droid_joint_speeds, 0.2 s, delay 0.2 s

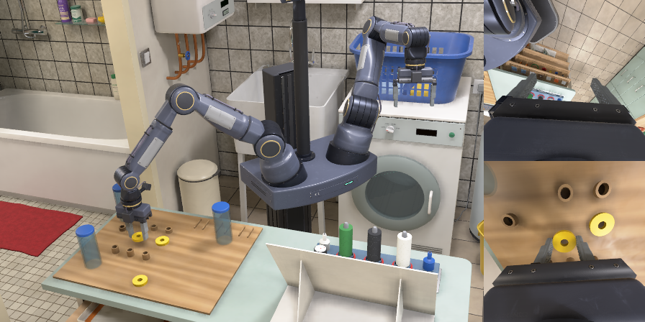R joints 111 35 23 80 -15 47 -37, 4 -695 39, 0 0 -100, 76 65 0, 46. L joints -32 -31 -16 116 -24 88 -19, 246 279 354, 17 -11 -98, 56 83 0, 110. Torso joints 588. Base. Camera 1595 -1024 1125, -80 37 -47, 46 89 -8

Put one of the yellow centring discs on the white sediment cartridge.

[-0.35, -0.44, -0.03, 0.61, -0.02, -0.18, 0.47, 0.66, 0.00, 0.00, 0.00, 0.00, 0.00, 0.00, 0.00, 0.00, 0.000, 0.000, 0.000, 0.00]
